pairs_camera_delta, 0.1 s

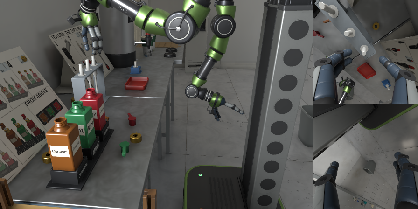R 382 55 1366, 67 64 36, -62 22 75, 126, tips 0 -75 146, 12 74 147, -12 74 147. L -260 -224 1036, 2 91 41, -64 -30 71, 63, tips 0 41 146, 12 -40 147, -12 -40 147. Base. Camera 1217, -2 -91 -41

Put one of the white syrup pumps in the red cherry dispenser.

R: position x=+0 y=+0 z=+0 rotation rx=+0.0 ry=+0.0 rz=+0.0 index index_x=+0 index_y=+0 index_z=+0 middle middle_x=+0 middle_y=+0 middle_z=+0 | L: position x=+0 y=+27 z=+12 rotation rx=+0.0 ry=+0.0 rz=+0.1 grip=-22 thumb thumb_x=+0 thumb_y=-12 thumb_z=+0 index index_x=+0 index_y=+12 index_z=+0 middle middle_x=+0 middle_y=+12 middle_z=+0 | base forward=+0 left=+0 turn_left=+0.0
